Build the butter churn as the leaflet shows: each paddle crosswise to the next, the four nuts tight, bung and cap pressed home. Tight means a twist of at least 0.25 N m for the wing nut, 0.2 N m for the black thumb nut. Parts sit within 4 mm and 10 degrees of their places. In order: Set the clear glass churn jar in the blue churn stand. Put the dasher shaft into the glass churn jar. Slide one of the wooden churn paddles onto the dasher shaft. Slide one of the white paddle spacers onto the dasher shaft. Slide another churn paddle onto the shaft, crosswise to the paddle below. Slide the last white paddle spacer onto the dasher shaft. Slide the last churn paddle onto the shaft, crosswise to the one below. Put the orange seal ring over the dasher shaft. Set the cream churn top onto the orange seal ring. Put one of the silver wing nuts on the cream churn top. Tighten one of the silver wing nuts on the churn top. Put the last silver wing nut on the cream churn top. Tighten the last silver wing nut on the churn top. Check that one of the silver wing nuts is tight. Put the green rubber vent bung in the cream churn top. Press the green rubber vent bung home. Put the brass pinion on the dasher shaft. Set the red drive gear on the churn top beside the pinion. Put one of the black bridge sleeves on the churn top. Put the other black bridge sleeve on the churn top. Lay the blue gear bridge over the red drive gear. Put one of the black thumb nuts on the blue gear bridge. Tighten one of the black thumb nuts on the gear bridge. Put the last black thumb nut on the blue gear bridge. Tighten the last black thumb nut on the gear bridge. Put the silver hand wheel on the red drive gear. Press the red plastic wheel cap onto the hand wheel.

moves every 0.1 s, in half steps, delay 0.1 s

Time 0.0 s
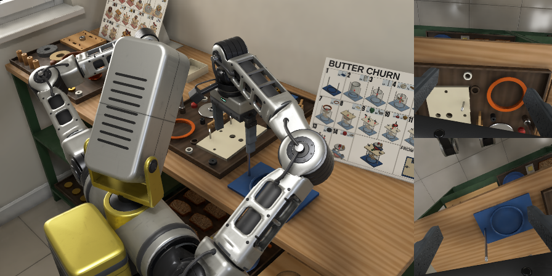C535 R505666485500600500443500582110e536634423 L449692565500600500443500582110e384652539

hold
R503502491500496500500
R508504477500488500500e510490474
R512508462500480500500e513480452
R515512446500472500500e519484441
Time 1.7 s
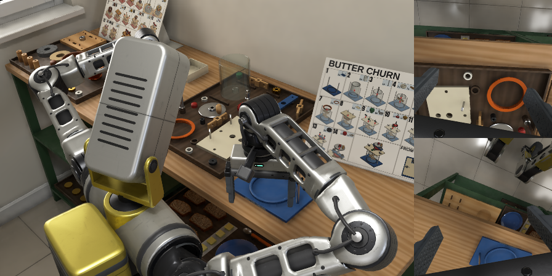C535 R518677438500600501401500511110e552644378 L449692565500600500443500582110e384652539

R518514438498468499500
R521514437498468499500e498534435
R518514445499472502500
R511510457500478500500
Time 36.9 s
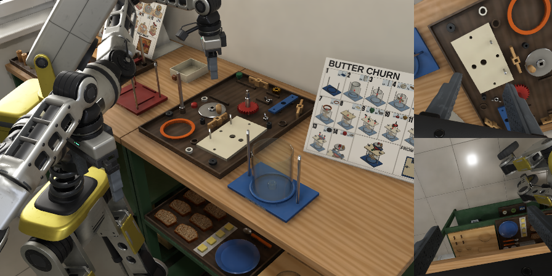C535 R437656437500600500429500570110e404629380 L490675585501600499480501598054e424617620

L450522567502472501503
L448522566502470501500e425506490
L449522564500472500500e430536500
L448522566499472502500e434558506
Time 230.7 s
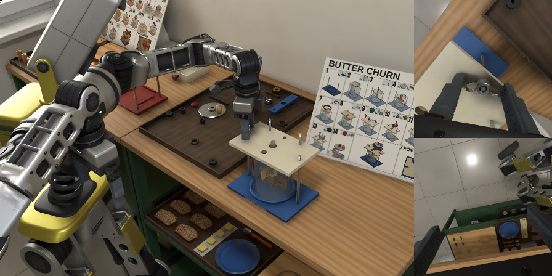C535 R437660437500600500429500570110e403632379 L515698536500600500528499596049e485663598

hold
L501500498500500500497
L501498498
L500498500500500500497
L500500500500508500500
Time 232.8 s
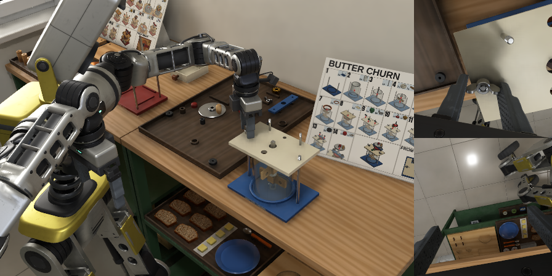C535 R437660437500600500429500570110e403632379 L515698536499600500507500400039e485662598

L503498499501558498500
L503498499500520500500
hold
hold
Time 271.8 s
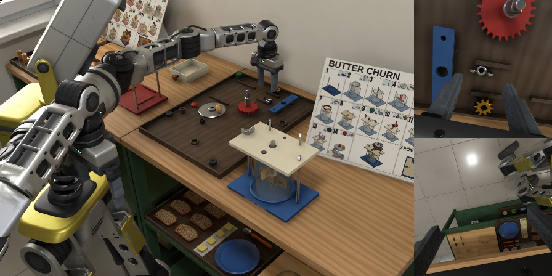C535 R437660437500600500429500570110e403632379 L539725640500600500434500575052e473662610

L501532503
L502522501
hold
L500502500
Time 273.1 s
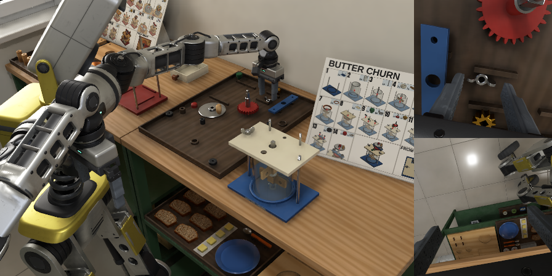C535 R437660437500600500429500570110e404632379 L540732640500600500433500574049e476666608

L500508500
L500508500
L500508500
L501508498
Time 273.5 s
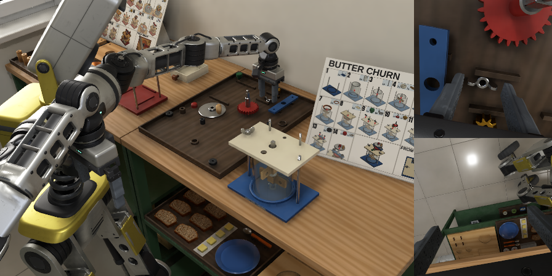C535 R437660437500600500429500570110e404632379 L540734640500600500433500574049e476667607

L501506498
hold
hold
L502502501500500500496
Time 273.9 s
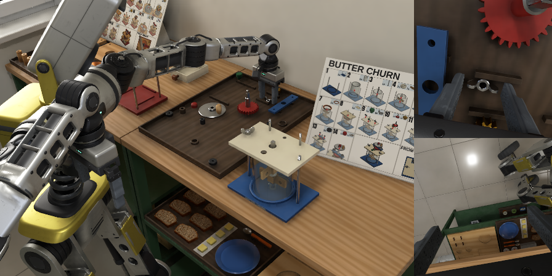C535 R437660437500600500429500570110e404632379 L540735639500600500433500574049e477667607

L502504501
hold
hold
hold
L500502500500500500493
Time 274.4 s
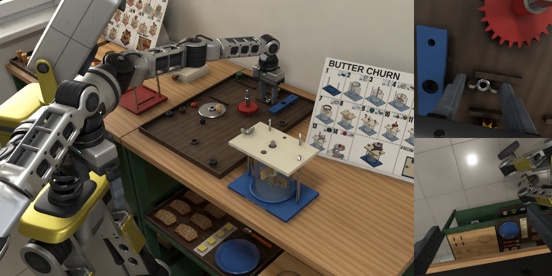C535 R437660437500600500429500570110e404632379 L540735639500600500433500574045e477667606

hold
L500502500500500500493
hold
hold
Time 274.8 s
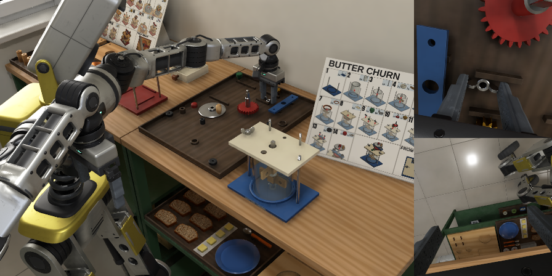C535 R437660437500600500429500570110e404632379 L540735639500600500433500574039e477667606

hold
L500496500
L500486500
L499474502
L498464499
L499452496
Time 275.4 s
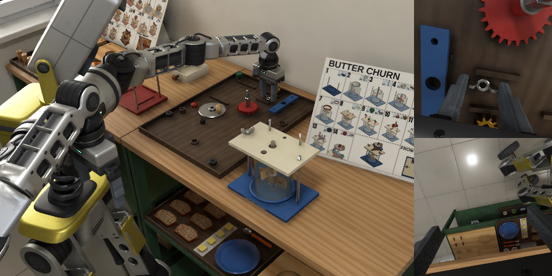C535 R437660437500600500429500570110e404632379 L540731639500600500433500575039e475665608

L499442491
L497432486
L494424481
L494422470500498500500
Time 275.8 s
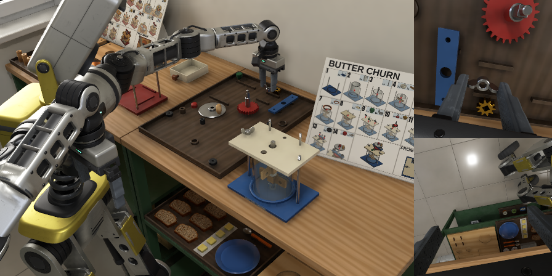C535 R437660437500600500429500570110e404632379 L539718637500600500433500574039e471659613

L495430460498496499500
L495446445500490500500
L496460430499484502500
L496468422497480501500
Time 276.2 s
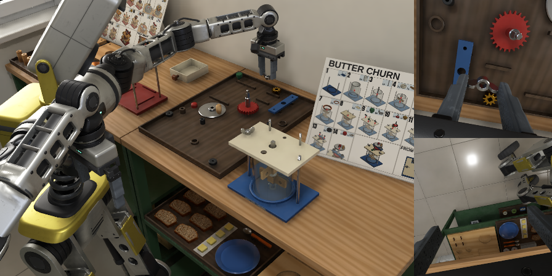C535 R437660437500600500429500570110e404632379 L538704627500600501429500570039e467656616

L498472418498480499500
Re499500502 L498472418500480500500e503492499
L497474416499480502500
L495472415497480501500
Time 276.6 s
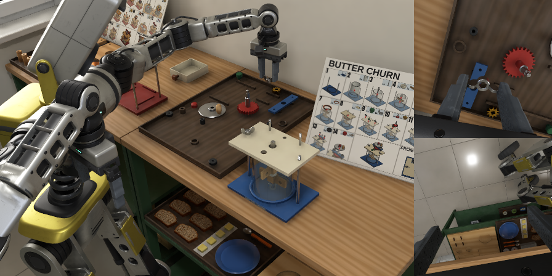C535 R437660437500600500429500570110e403632379 L537697608500600501419500559039e467655616

L495474415498480499500
L494472417500480500500
L495472420500480500500
L496472418498480499500
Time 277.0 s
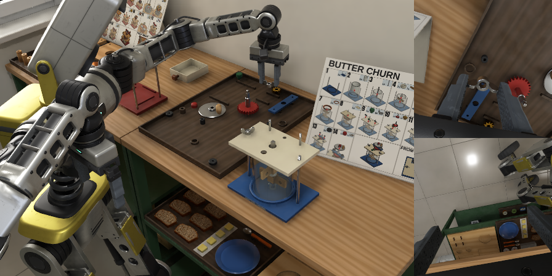C535 R437660437500600500429500570110e403632379 L536691590500600500411500546039e471655613

L494474417497480501500
L497474414499480502500
L501476411500480500500e540494466
L501474411500480500500
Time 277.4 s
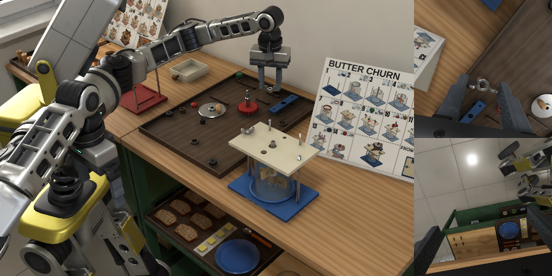C535 R437660437500600500429500570110e403632379 L535685571500600500405500531039e479655606

Re498500499 L500474413500480500500e538478459
L507480411498480499500e535468457
L513488411498480499500
L517498413500482500500e538476443
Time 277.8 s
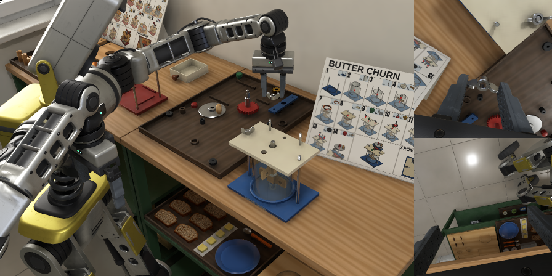C535 R437660437500600500429500570110e403632379 L536680551500600500401500516039e488650596

L520504411500482500500
L521506412498480499500
L521512412498482499500
L523510415500482500500e529492427
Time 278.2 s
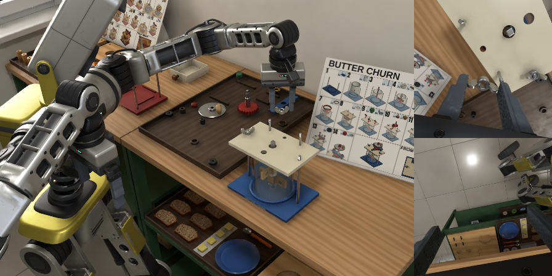C535 R437660437500600500429500570110e403632380 L540681531500600499400500501039e495647581

L524508417500482500500
L522506416499482497500
L519508420501482498500
L516510433500484500500
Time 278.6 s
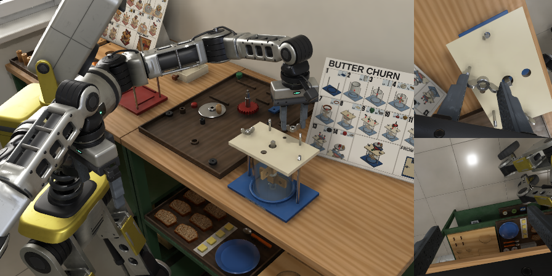C535 R437660437500600500429500570110e403632379 L545683512500600500401500487039e500646563

L512514449500488500500
L508518473
L503520491
L502522501
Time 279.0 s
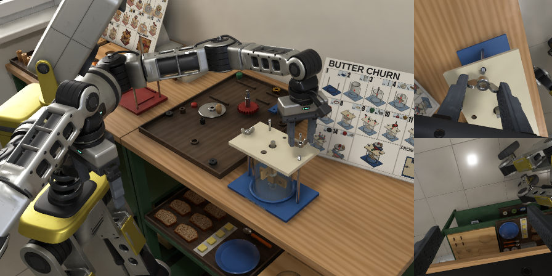C535 R437660437500600500429500570110e403632379 L547686503500600500402500480039e501647556

L501524504
L501520504
L501514503
hold
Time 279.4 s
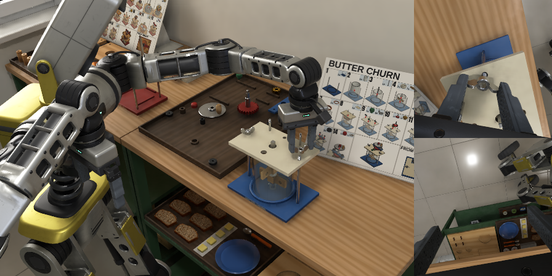C535 R437660437500600500429500570110e403632379 L547691504500600500402500480039e501650557

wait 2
L500500500
L498502499
hold
L498502499
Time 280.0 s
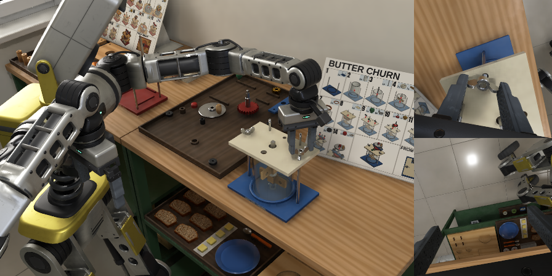C535 R437660437500600500429500570110e403632379 L547692504500600500402500480039e501650557

L497502501
L497502501
L500502500
L500504500
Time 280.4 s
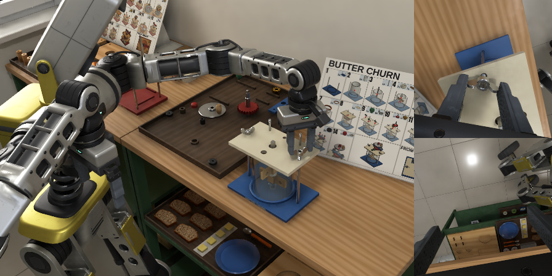C535 R437660437500600500429500570110e403632379 L547692504500600500402500480039e501650558

L500504500
L500504500
L500504500
L500504500
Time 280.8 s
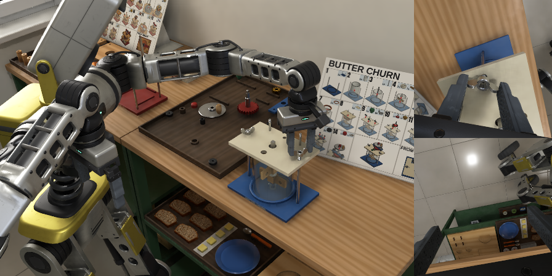C535 R437660437500600500429500570110e403632379 L547693504500600500402500480039e501651558

L499506502
L499506502
L500504500
L501504498
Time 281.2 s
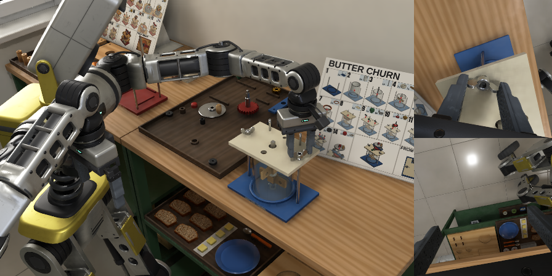C535 R437660437500600500429500570110e403632379 L547694504500600500402500480039e501651558

Le499494504
L500504500
hold
L500506500
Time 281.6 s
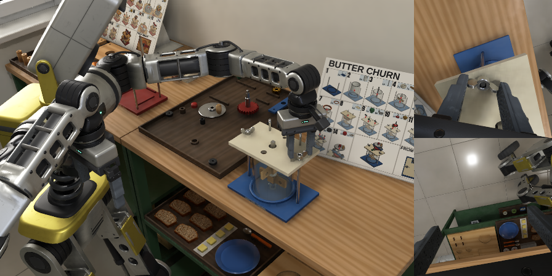C535 R437660437500600500429500570110e403632379 L547695504500600500402500480039e501651558

hold
L500500500
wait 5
L500500500501506498500
L500502500501520498500
L500502500500542500500
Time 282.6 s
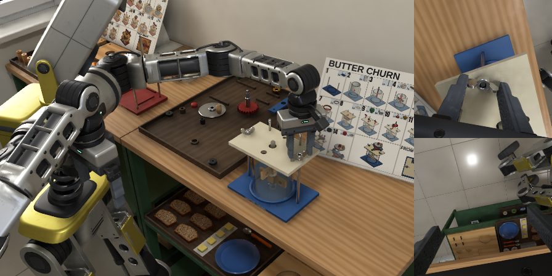C535 R437660437500600500429500570110e403632379 L547695504500600500401500487039e501651558

L500502500500568500500
L500504500500584500500
L500502500500590500500
L500502500500592500500
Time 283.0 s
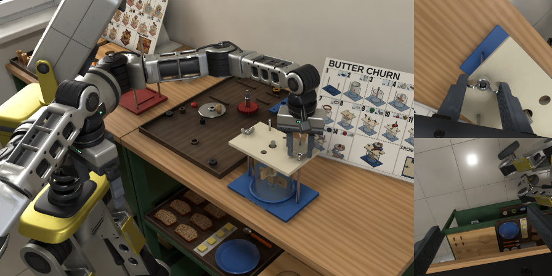C535 R437660437500600500429500570110e403632379 L547695504500600500411500545039e501652558

L500502500500592500500
L500502500500592500500
L502502501500592500500
L502502501500592500500
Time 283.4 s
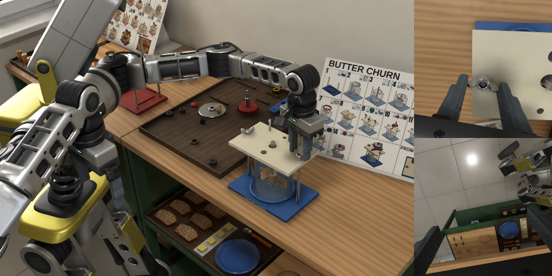C535 R437660437500600500429500570110e403632379 L547695504500600500461500592039e501652558

L500504500500590500500
L500502500500590500500
L500502500500592500500
L500502500500592500500
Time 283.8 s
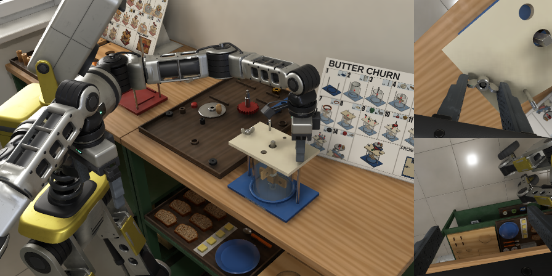C535 R437660437500600500429500570110e403632379 L547695504500600500530500595039e501653558

L502502501500592500500
L500502500500592500500
L500502500500590500500
L500502500500590500500
